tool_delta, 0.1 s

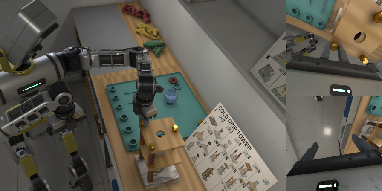R -231 844 658, 0 100 0, 77 0 63, 110. L 35 917 795, 0 100 0, 50 0 -86, 25. Base. Camera 1205, 3 69 72, 100 -4 0

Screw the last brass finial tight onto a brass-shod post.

R499501500 L500500505501501553475 B500500500
